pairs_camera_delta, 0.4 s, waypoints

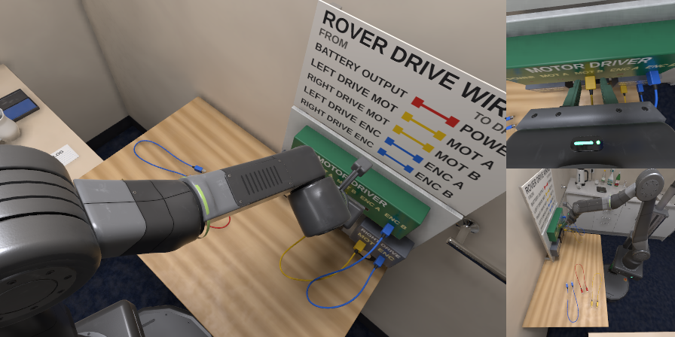R 190 61 670, 40 0 92, 75 58 -32, 36. Camera 843, 6 -53 -84

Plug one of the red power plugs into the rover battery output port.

position x=-45 y=+29 z=-51 rotation rx=-0.1 ry=-0.5 rz=+0.3
